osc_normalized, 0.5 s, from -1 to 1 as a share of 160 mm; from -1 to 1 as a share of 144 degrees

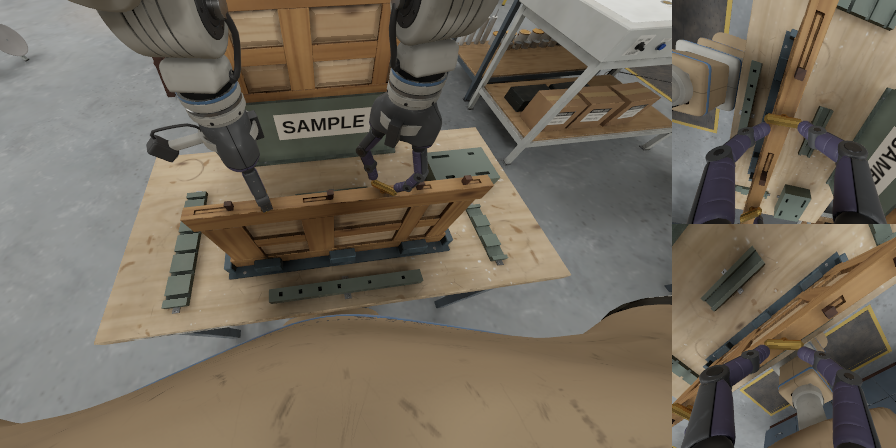R 345 -131 306, -1 0 -100, -64 -77 0, 32, tips 0 -25 146, 0 24 147. L 346 87 306, 0 0 -100, 94 35 0, 31, tips 0 24 146, 0 -24 146. Base. Camera 103 -9 610, 48 -7 -88, -13 -99 0

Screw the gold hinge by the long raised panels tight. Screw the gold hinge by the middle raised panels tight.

[-0.001, 0.001, -0.094, 0.001, -0.003, 0.314, 0.50, 0.000, 0.000, 0.000, 0.000, 0.000, 0.000, -0.001, -0.002, -0.094, 0.002, 0.001, 0.316, 0.50, 0.000, 0.000, 0.000, 0.000, 0.000, 0.000, 0.000, 0.000, 0.000]
